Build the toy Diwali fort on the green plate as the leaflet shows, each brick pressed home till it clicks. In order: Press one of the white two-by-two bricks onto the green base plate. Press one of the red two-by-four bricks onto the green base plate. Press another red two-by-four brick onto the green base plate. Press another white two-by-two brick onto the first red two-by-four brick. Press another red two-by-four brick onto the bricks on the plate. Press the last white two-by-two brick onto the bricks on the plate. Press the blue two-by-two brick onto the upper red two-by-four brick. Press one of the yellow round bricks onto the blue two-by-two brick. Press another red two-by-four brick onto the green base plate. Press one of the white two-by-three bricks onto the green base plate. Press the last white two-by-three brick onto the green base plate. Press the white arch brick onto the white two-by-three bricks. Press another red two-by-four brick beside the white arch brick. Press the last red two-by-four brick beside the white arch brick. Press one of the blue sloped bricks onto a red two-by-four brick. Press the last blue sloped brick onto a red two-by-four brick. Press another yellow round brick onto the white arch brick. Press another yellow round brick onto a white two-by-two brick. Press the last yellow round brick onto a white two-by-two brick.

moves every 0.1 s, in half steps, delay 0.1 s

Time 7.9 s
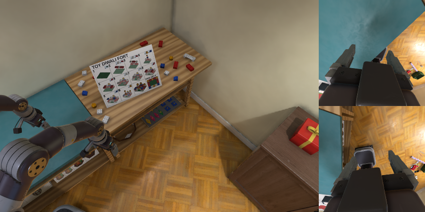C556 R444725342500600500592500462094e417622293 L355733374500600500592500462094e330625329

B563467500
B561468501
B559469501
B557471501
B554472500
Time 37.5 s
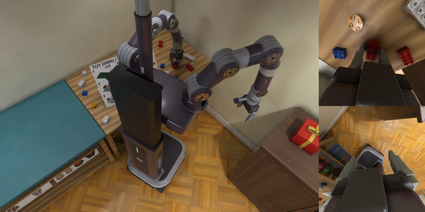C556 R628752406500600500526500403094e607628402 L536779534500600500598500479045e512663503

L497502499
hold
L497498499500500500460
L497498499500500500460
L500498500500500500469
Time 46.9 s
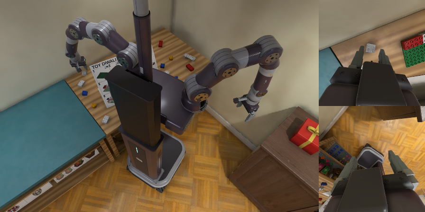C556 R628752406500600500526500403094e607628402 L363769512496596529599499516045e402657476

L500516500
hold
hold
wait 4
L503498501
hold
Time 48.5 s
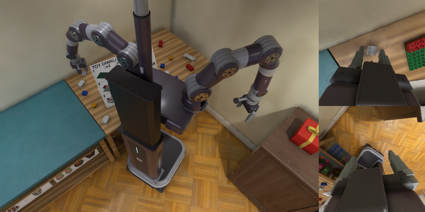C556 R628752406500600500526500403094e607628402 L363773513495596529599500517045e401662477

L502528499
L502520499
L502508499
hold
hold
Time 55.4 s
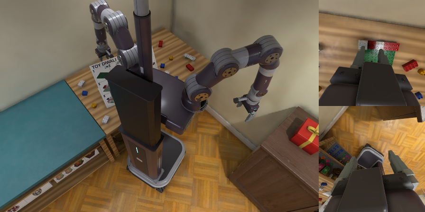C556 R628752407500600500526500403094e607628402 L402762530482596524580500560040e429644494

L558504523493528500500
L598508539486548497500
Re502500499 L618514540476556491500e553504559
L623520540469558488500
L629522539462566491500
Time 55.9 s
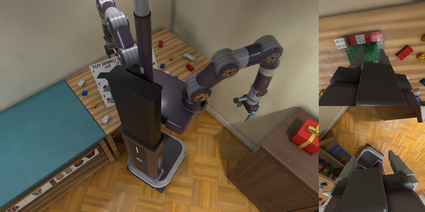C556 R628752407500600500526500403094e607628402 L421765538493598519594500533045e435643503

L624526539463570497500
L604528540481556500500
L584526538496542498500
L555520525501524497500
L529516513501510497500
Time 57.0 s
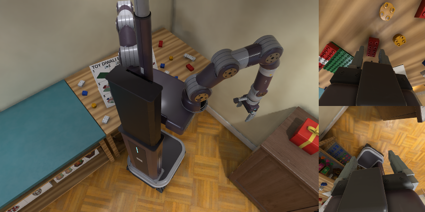C556 R628752407500600500526500403094e607628402 L452774549500600500598500481045e456656515

hold
hold
L498500497
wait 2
L501510497
L502520496
L503526498
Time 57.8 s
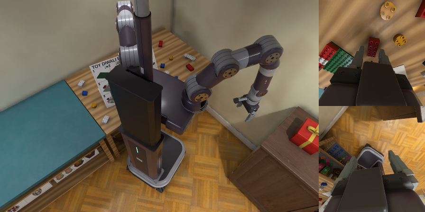C556 R628752406500600500526500403094e607628402 L452775549500600500598500481045e456656516

L502526499
L499518498
L499508498
hold
hold
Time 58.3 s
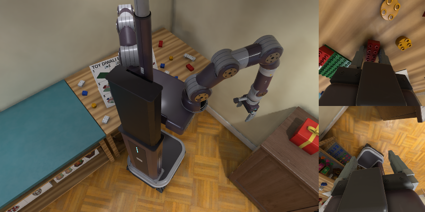C556 R628752407500600500526500403094e607628402 L452780549500600499598500481045e456661517

L499498498500500500460
L499498498500500500460
L499498498502500499469
hold
hold
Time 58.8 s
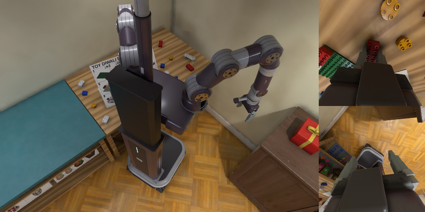C556 R628752407500600500526500403094e607628402 L452780549500600500598500481030e456661517

hold
L495488499
L484478496500504500500
L459468487500516500500
L434464479498528501500
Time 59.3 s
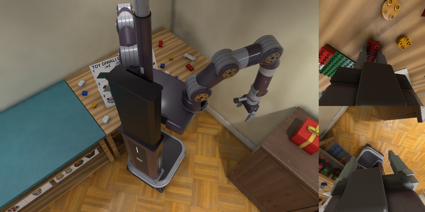C556 R628752407500600500526500403094e607628402 L450778549500600500598500480030e455659516

L410466475498538501500
L396472472500546500500
L388480470501548502500
L387488468499548503500
L397494469499544503500
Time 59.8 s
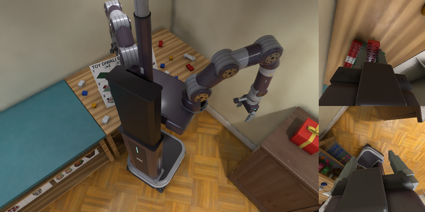C556 R628752406500600500526500403094e607628402 L427771542501600501584500446030e439653510

L412500474499536503500
L439506481499522503500
L465508489500510500500
L484506493500504500500
hold
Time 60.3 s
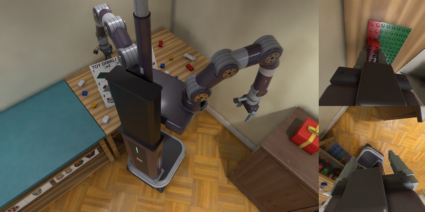C556 R628752407500600500526500403094e607628402 L407771537500600500567500426030e427656505

hold
hold
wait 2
L502498499
hold
hold
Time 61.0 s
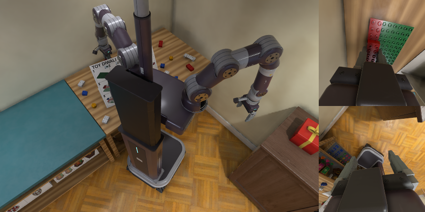C556 R628752407500600500526500403094e607628402 L406772537500600500567500425030e427656505

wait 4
L498502501
L497506502
L498508501
L497506499
L499506498
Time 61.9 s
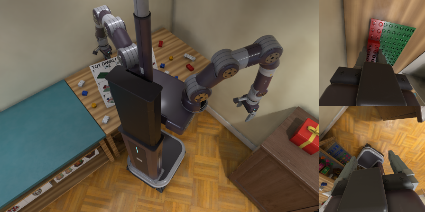C556 R628752407500600500526500403094e607628402 L406773538500600500567500425030e426658505

L499510498
L499516498
L499520498
L499524498
L498528497
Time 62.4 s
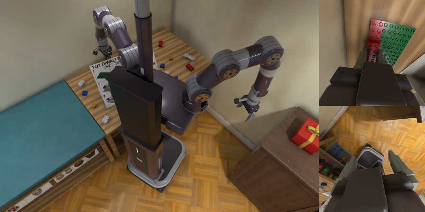C556 R628752406500600500526500403094e607628402 L406774538500600500567500425031e426659505

hold
hold
hold
L498512497
L498500497
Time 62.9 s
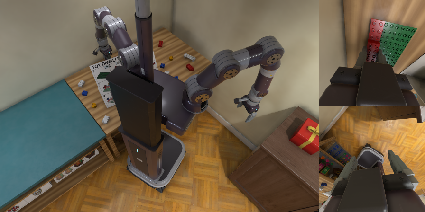C556 R628752406500600500526500403094e607628402 L406774538500600500567500425030e426659506

L498498497
L498498497500500500514
L501498497500500500510
L501498497
hold
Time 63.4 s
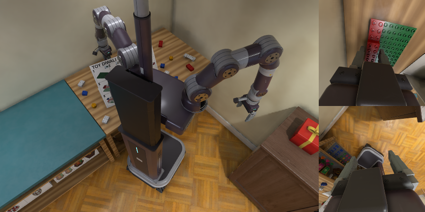C556 R628752407500600500526500403094e607628402 L405774537500600500567500425040e426658505

hold
hold
L502484499
L502468499
L501450502
L507436500
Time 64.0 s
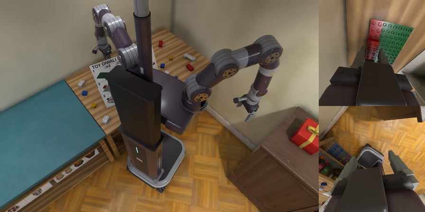C556 R628752407500600500526500403094e607628402 L406770538500600500567500425040e426656505

L535436500
L567442499500500500505
L592450498
L609454495
L618464494
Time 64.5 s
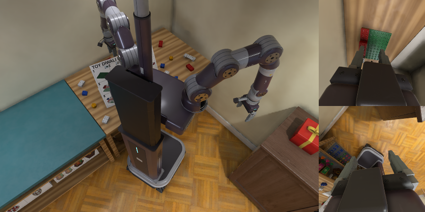C556 R628752407500600500526500403094e607628402 L421754538499600501567501425045e436640503

L623476498
L623488514498498497500
L621496529496496498500
L612500546495494499500
L604502556493492497500
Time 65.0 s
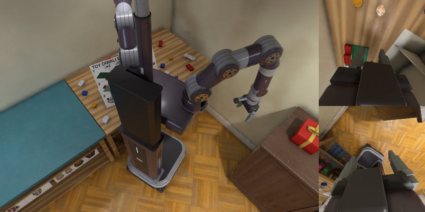C556 R628752406500600500526500403094e607628402 L454750541499600499568500427045e457633505

L600504561496490498500
L598506562496490498500
L603510557495490499500
L605514549496490500500
L612514537497490502500
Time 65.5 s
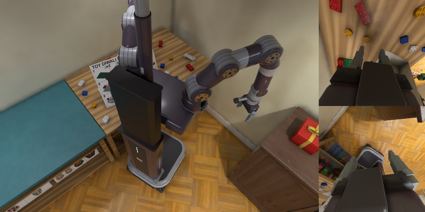C556 R628752407500600500526500403094e607628402 L482752557499600493575496434045e474643513

L614514522498492501500
L605516488498492501500
L593520453497490502500
L572522421498490504500
L553526402498490504500
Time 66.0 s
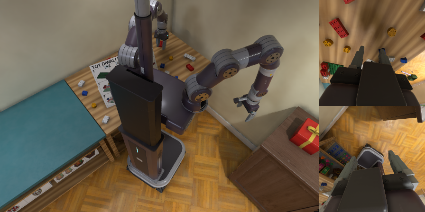C556 R628752407500600500526500403094e607628402 L509757554496599489580496441045e492653513

L535524392495492503500
L525522387495492503500
L516522385496490505500
L510526389496492505500
L504532406498496504500
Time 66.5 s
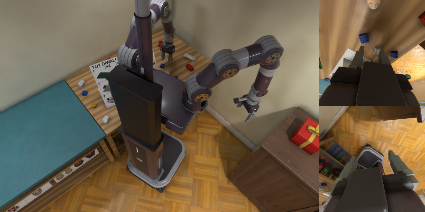C556 R628752406500600500526500403094e607628402 L517764524492599486585499448045e503647504

L502536433499498503500
L500536462
L499530487
L499516498
L498504501
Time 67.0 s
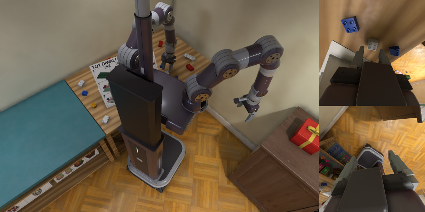C556 R628752406500600500526500403094e607628402 L518772512491598485586501449045e508651500

hold
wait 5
L496500500
hold
hold
L497498499
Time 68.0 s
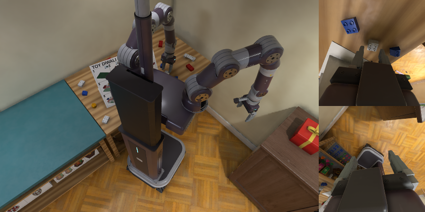C556 R628752406500600500526500403094e607628402 L517773512491598485586500449045e508651500

hold
L497504499
L499516498
L500526500
L500528500
L497524499
L498514501
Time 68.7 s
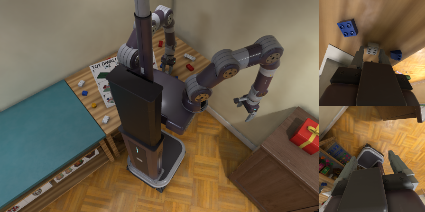C556 R628752406500600500526500403094e607628402 L518778512491598485586500449045e509656501

hold
L499500498
L499500498500500500460
L497500499500500500460
L497498499500500500460
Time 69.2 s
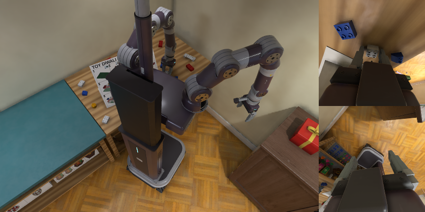C556 R628752406500600500526500403094e607628402 L518780512491598485586500449040e509658502

hold
hold
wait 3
L497486499
L498468501
L498446513499500498500
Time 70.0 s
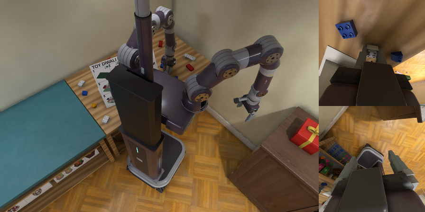C556 R628752406500600500526500403094e607628402 L518779512491598485586501449031e509657502

L498432532
L489434563499504498500
L477442589502506499500
L462450603503506498500
L449458601503508498500
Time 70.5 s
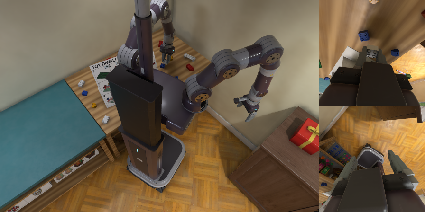C556 R628752406500600500526500403094e607628402 L515762528492599486584499446031e503646503

L436466595503510501500
L421472586503510501500
L406480576504508500500
L393490563503508501500
L386496548504510502500
